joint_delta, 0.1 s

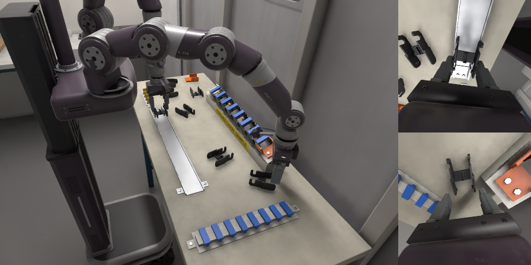R joints 32 74 7 54 0 45 4, 512 -470 61, 0 0 -100, 58 81 0, 65. L joints -33 13 70 97 70 0 53, 255 60 64, 0 0 -100, -100 1 0, 55. Torso joints 855. Base. Camera 50 -938 658, 30 75 -59, 93 -36 2

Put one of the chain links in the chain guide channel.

R501502503501502490498500 L498500511488501500501490 B500500500
